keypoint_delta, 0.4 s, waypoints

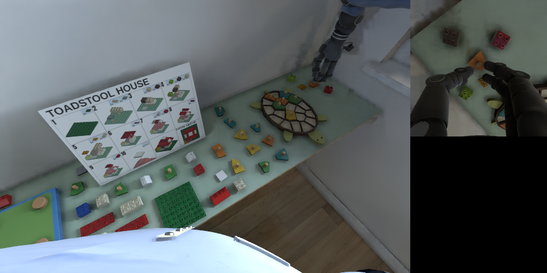R 548 557 757, 0 100 -1, -5 -1 -100, 18, tips 0 -21 177, 15 20 179, -15 19 178. Base. Camera 613, 0 82 57, 100 0 0

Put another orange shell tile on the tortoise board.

R500525500500500504500500495t500499500i500500500m500500500 B500500500
